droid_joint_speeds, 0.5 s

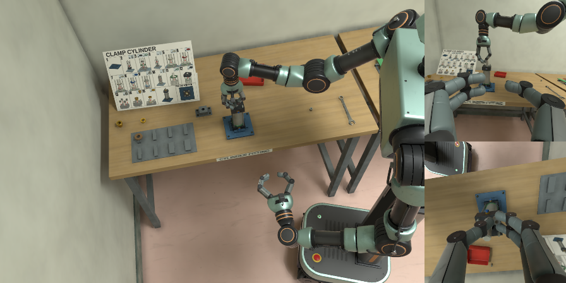R joints 42 -3 58 -2 -100 -15, 626 -215 1066, -1 -1 -100, 96 28 -1, 1, tips 0 -11 145, 12 8 147, -12 8 146. L joints -11 11 84 114 -72 -20, 422 94 1080, 37 -92 11, -93 -37 0, 29, tips 0 24 129, 12 -23 131, -12 -23 131. Torso joints 943. Base. Camera 395 754 2317, 19 -52 -84, -97 -21 -9

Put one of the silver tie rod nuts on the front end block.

[0.02, 0.03, -0.07, 0.02, 0.06, 0.00, 1.00, 0.000, 0.000, 0.000, 0.000, 0.000, 0.000, 0.000, 0.000, 0.000, 0.00, 0.00, 0.00, 0.00, 0.00, 0.00, 0.77, 0.000, 0.000, 0.000, 0.000, 0.000, 0.000, 0.000, 0.000, 0.000, 0.000, 0.000, 0.000, 0.000]
